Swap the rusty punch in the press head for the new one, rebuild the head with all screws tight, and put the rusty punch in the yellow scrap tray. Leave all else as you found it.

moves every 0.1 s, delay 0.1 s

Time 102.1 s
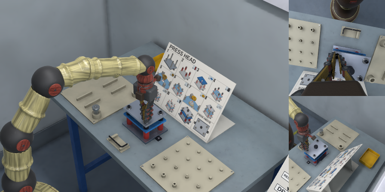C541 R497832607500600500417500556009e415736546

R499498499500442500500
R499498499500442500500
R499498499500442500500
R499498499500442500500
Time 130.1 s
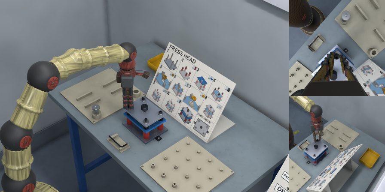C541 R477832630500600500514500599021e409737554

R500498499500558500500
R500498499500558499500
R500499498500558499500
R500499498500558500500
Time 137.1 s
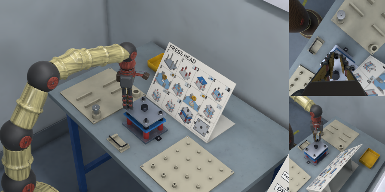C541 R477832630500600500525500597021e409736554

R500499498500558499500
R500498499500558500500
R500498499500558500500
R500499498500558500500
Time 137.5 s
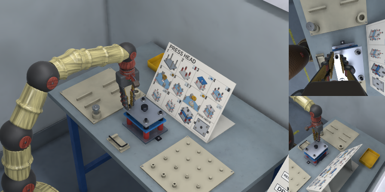C541 R477832630500600500590500543021e409736554

R499499498500558500500
R500498498500558500500
R500498499500558500500
R500499499500558500500
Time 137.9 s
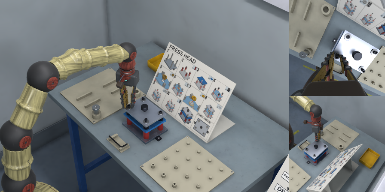C541 R477832629500600500591500458021e409736554

R499499499500558500500
R499498498500558500500
R499498498500558500500
R499498499500558500500
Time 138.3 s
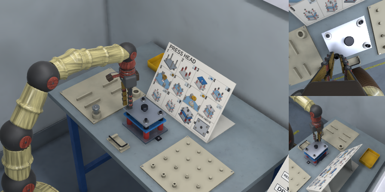C541 R477832629500600500526500404021e409736554

R499499499500558500500
R499499499500558500500
R500499499500558499500
R500498499500558499500
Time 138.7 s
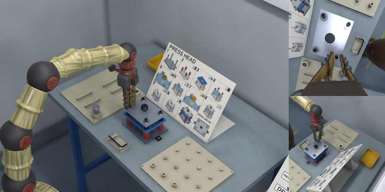C541 R477832629500600500443500418021e409736554

R499498499500558500500
R499498499500559500487
R500499499500559500500
R500499499500554500500
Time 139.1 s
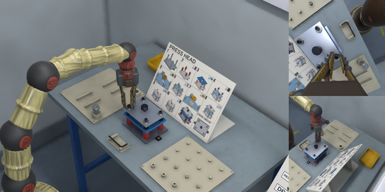C541 R477832629500600500400500491021e409736554

R500498499500533500500
R500498499500512499500
R500498499500502499495
hold
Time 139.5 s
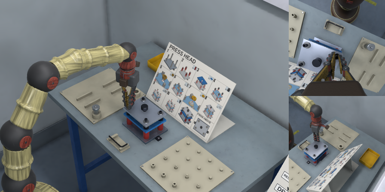C541 R477832630500600500409500542011e409736554

hold
R500498499500500500504
hold
hold
hold
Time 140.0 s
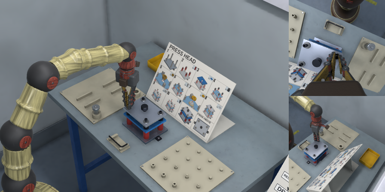C541 R477832630500600500409500542010e409736554

hold
hold
hold
R500497498501476500500
R500497498501451500500
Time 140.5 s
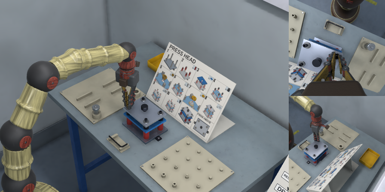C541 R477832630500600500409500542010e409736554

R500497498500442500500
R500497498500442500500
R500498498500442501500
R500498498500443501500
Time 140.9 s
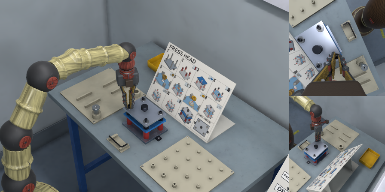C541 R477832629500600500406500465010e409736554

R500498498500443500500
R500498498500442500500
R500498499500442500500
R500498499500442501500
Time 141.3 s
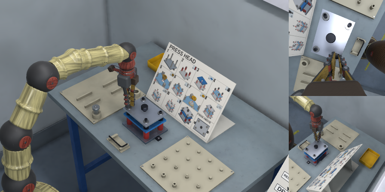C541 R477832629500600500466500406010e409736553

R500498499500442501500
R500498499500442500500
R500498499500442500500
R500498499500442500500
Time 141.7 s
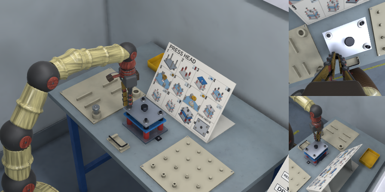C541 R478832629500600500550500413010e409736554

R500498499500442500500
R500498499500442500500
R499498499500442501500
R499498499500442501500
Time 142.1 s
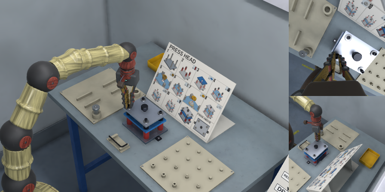C541 R478832630500600500598500482010e409736554

R499498499500442500500
R499498499500442500500
R499498498500442500500
R499498498500442500500
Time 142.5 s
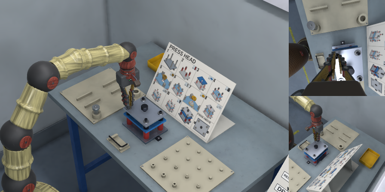C541 R478832630500600500577500564010e409736554

R499498498500442500500
R499498498500442501500
R499498498500442501500
R499498498500446500511
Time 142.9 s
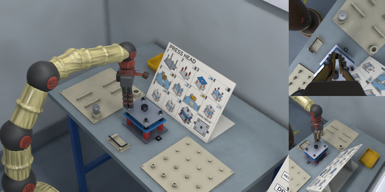C541 R477832630500600500500500600010e409736554

R500498498500466500500
R500498498500486500500
hold
hold
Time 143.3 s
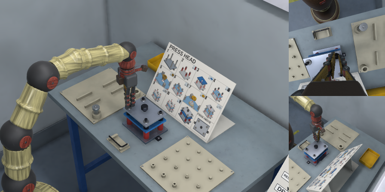C541 R477832630500600500449500586015e409736554

hold
hold
hold
R500498499500524500500
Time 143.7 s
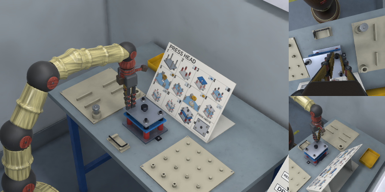C541 R477832630500600500449500586021e409736554

R500498499500549500500
R500499499500558500500
R500499499500558500500
R500499499500558500500
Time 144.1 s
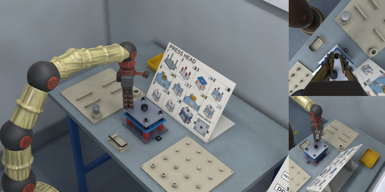C541 R477832630500600500515500599021e409736554

R500498498500558499500
R500498498500558499500
R500498499500558500500
R500499499500558500500
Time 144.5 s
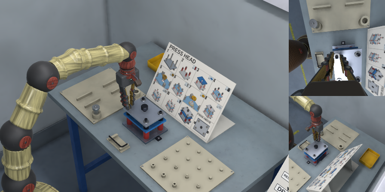C541 R477832630500600500585500552021e409736554

R500499498500558500500
R499498498500558500500
R499498498500558500500
R500498499500558500500
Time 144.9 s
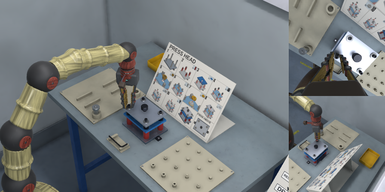C541 R477832629500600500595500468021e409736554

R500499499500558500500
R499499498500558500500
R499499498500558500500
R499498499500558500500
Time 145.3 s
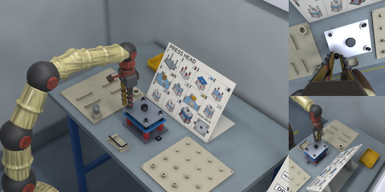C541 R477832629500600500537500407021e409736554

R500498499500558500500
R500498499500558500500
R499498499500558500500
R499499499500558500500
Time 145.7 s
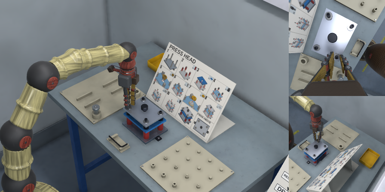C541 R477832629500600500452500412021e409736554

R499499499500558499500
R500499499500558499500
R499498499500558500487
R500498499500558500500
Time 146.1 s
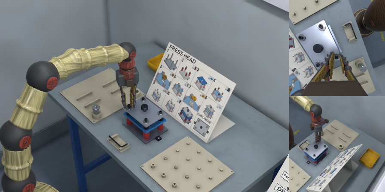C541 R477832629500600500402500480021e409736554

R500498499500554500500
R500499499500534500500
R500499499500513500500
hold
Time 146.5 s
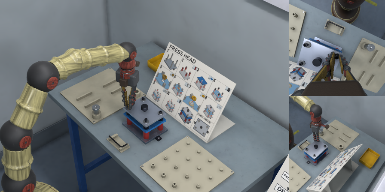C541 R477832629500600500409500542012e409736554

R500498499500500500496
hold
hold
R500498498501475499500
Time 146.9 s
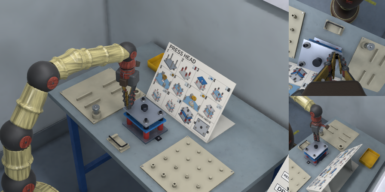C541 R477832630499600500410500543009e409736554

R500498498501451500500
R500498498500442500500
R500498498500442500500
R500498498500442500500
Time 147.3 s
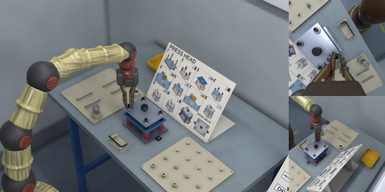C541 R477832629500600500403500476009e409736554

R500498498500442500500
R500498498500442500500
R500498498500442500500
R500498499500442500500
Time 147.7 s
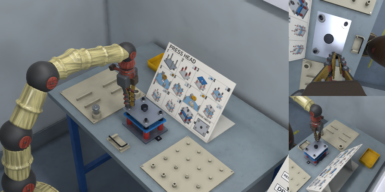C541 R477832629500600500456500410009e409736553

R500498499500442501500
R500497499500441501500
R500497499500441500500
R500497499500442500500
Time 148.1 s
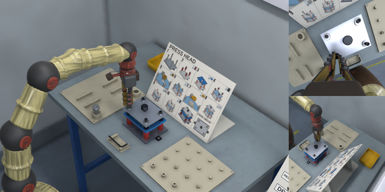C541 R477832629500600500541500409009e409736554

R500497499500442500500
R500497499500442500500
R499498499500442500500
R500499499500442500500
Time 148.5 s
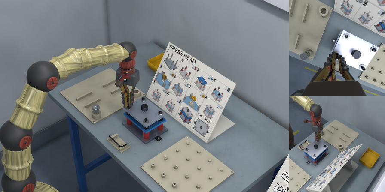C541 R478831629500600500596500473009e409736554

R500499499500442500500
R499498499500442501500
R499498499500442501500
R500499499500442500500
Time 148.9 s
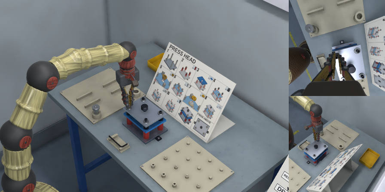C541 R477831630500600500583500556009e409736554

R500499499500442500500
R499498499500442500500
R499498499501442500500
R499498499501442500500
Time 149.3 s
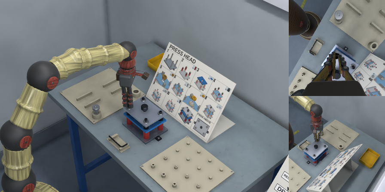C541 R477831630500600500510500600009e409736554

R499498498500446500500
R500498499500466500500
R500498499500487500500
hold
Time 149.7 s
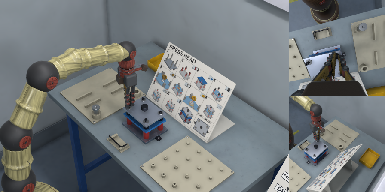C541 R477831630500600500449500586009e409736554

hold
R500500499
R500501499500501500516
hold
hold
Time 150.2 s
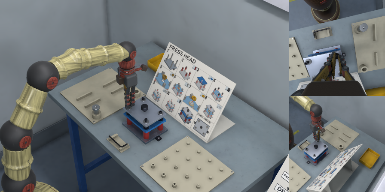C541 R477832630500600500449500586009e409736554

hold
hold
hold
hold
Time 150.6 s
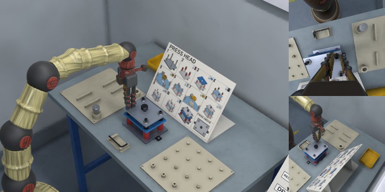C541 R477832630500600500449500586025e409736554

hold
R500495498500521500500
R500492499500542500500
R500491499500550500500
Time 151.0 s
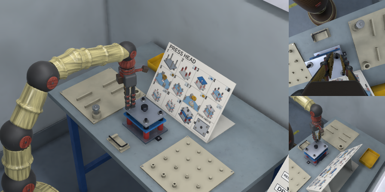C541 R477831630500600500469500595025e409736554

R500491500500550500500
R503492501500550500500
R504493502500551499500
R505495503500551499500
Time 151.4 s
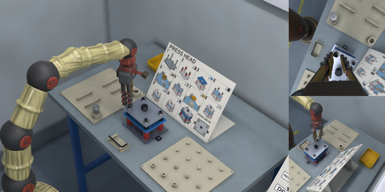C541 R478828630500600500542500591025e409736554

R505496504500550500500
R506497504500550500500
R507498504500551500500
R506498503500551500500
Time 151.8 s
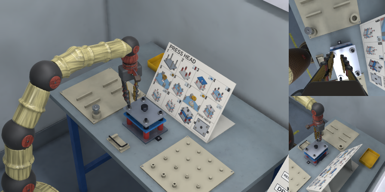C541 R481827633500600500593500536025e411737556

R506498503500551500500
R506498504500550500500
R506498504500550499500
R506498504500551499500
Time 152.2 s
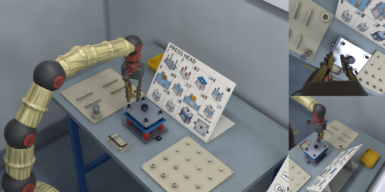C541 R483827635500600500592500462025e413739558

R505498504500551500500
R505499504500550500500
R506498504500550500500
R506498504500551499500
